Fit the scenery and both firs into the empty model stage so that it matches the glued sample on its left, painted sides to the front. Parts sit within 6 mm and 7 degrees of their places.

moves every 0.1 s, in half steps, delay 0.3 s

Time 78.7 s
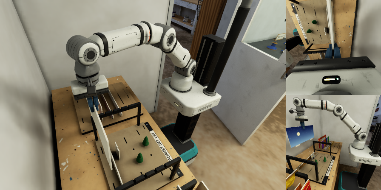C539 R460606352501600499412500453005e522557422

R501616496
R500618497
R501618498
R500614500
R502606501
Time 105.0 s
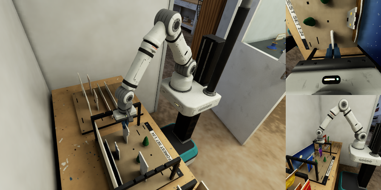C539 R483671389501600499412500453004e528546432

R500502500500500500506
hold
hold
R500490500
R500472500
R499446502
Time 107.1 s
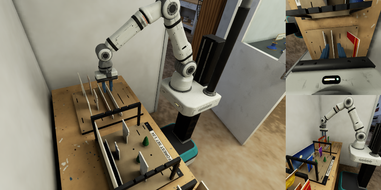C539 R454639430501600499412500453026e529534459

R434500591
R434500591
R433502592
R435502594
R435508594
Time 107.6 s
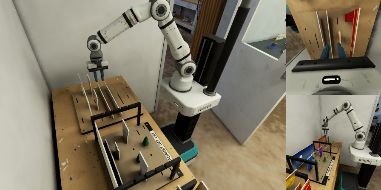C539 R437638453501600499412501453026e520538467

R437514590
R438520589
R437524588
R438536586
R440552580
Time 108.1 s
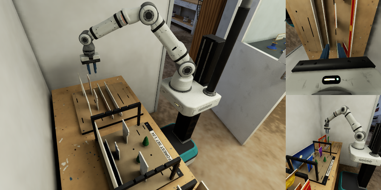C539 R421640477502600499412501453026e508547477

R451566563
R467570543
R484560521
R495544509
R499526502
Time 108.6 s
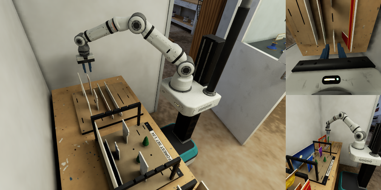C539 R406652496502600499412501453026e494562486

hold
hold
hold
hold
R500510500
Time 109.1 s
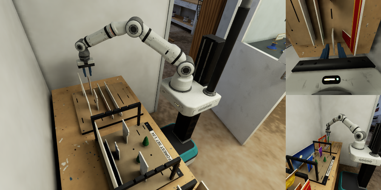C539 R405661498501600499412501453026e490568488

R500524500
R500540500
R500546500
R500542500
R502532501
R502518501
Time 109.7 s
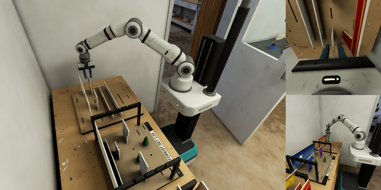C539 R405666498501600499412501453026e489570488

hold
hold
R500498500500500500474
hold
hold
hold
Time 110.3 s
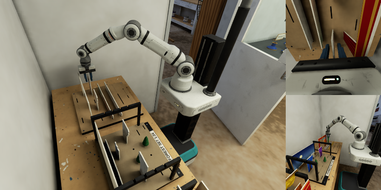C539 R405672498501600499412501453026e487573488

hold
hold
R501498498
R501484498
R504466498
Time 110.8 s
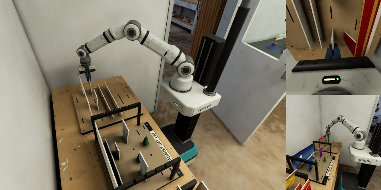C539 R405672498501600499412501453005e487573488

R506438495
R511420489
R525408471
R540408455
R554416441
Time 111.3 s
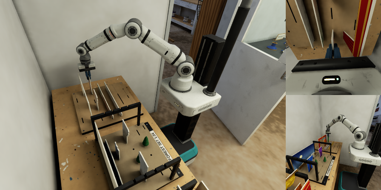C539 R406665497501600499412501453004e489569488

R563424432
R569436427
R571442421
R574448418
R574452418
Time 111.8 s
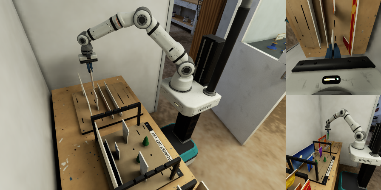C539 R416644486501600499412500453004e502552482

R574454418
R574456418
R574458418
R574460418
R574462415
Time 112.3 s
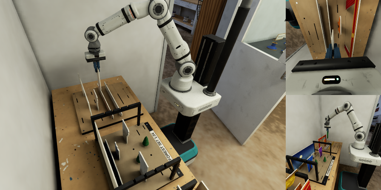C539 R434631465501600499412500453004e520537473

R572466414
R573468413
R576470412
R576470409
R575472407
